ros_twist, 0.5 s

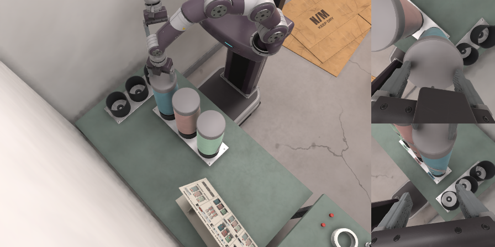R 327 -176 449, 25 39 -88, 84 -54 0, 84. L 438 -50 406, 0 0 -100, 46 -89 0, 84. Base. Camera 796 519 1574, -22 -27 -94, -71 70 -4

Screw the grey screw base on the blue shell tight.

right_twist: {linear: {x: 0.000, y: 0.000, z: 0.000}, angular: {x: 0.00, y: 0.00, z: 0.00}}
right_gripper: {position: 0.084}
left_twist: {linear: {x: -0.001, y: 0.000, z: 0.000}, angular: {x: 0.00, y: 0.00, z: 1.93}}
left_gripper: {position: 0.084}
cmd_vel: {linear: {x: 0.000, y: 0.000}, angular: {z: 0.000}}
